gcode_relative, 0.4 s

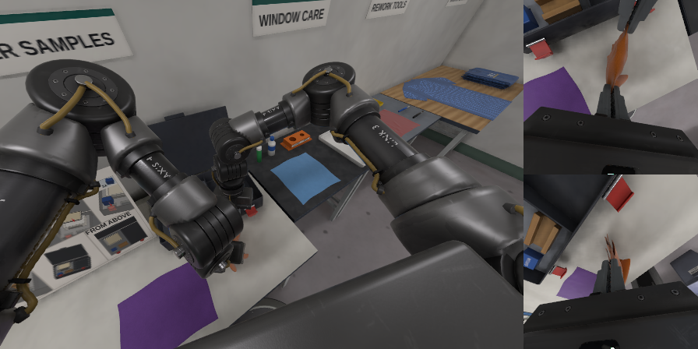R 416 -23 142, -18 9 -98, -38 -93 -1, 3. L 317 18 142, 26 -9 -96, -38 -93 -1, 4. Base. Head -17 48. Camera 123 -24 669, 64 -20 -74, -29 -96 0

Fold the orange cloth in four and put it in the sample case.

T1 G91 G1 X6.5 Y-49.4 Z4.4 A1.6 B-1.4 C-21.3 S1.1
T2 G91 G1 X29.0 Y-17.4 Z4.7 A1.9 B-1.6 C-21.2 S0.3
